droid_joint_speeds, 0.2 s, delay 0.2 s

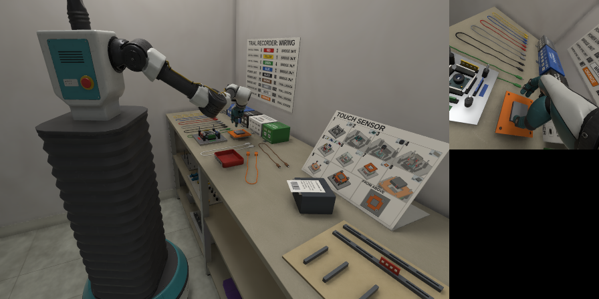R joints 12 52 77 69 -58 -28, 472 -534 94, 3 4 -100, 97 23 4, 51, tips 15 12 124, 23 78 126, 6 79 125, -10 40 67, -21 39 60. Torso joints 458. Base. Camera -902 -565 534, 91 6 -41, 7 -100 -1

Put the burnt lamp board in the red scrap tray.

[-0.34, -0.13, 0.59, -1.01, -0.07, 1.38, 0.82, 0.000, 0.027, 0.001, 0.000, -0.043, 0.001, 0.000, -0.039, 0.001, 0.000, 0.000, 0.000, 0.000, 0.000, 0.000, 0.000, 0.000, 0.000, 0.00]
